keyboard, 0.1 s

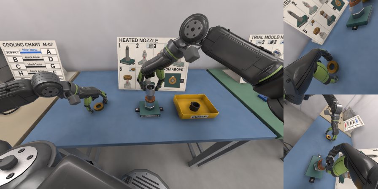R 36 246 304, 1 100 0, -99 1 15, 33, tips 15 22 124, 23 70 125, 6 70 125, -10 43 56, -22 42 51. L -224 378 317, 0 100 0, -58 0 -82, 63, tips 15 -8 124, 24 -86 126, 7 -86 126, -10 -40 66, -21 -39 59. Base. Head 22 43. Camera 1255, 0 68 73, 100 0 0

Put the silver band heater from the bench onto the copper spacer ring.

R> d1 f10 x15
